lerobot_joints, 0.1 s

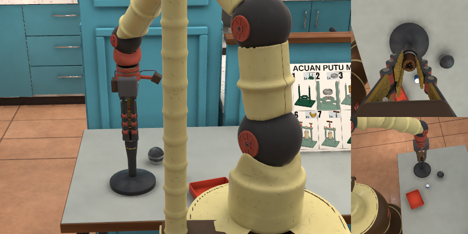R joints -36 11 32 94 -1 43 -54, 473 320 178, 0 0 -100, 100 0 0, 23. Torso joints 247. Camera -925 199 855, 91 -1 -41, -1 -100 0
{"j1.pos": -36.1, "j2.pos": 11.0, "j3.pos": 32.2, "j4.pos": 93.6, "j5.pos": -0.6, "j6.pos": 42.7, "j7.pos": -53.6, "grip.pos": 17, "t1.pos": 246.9}

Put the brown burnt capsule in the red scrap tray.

{"j1.pos": -36.1, "j2.pos": 10.9, "j3.pos": 31.9, "j4.pos": 93.5, "j5.pos": -0.5, "j6.pos": 43.3, "j7.pos": -53.6, "grip.pos": 10, "t1.pos": 247.0}
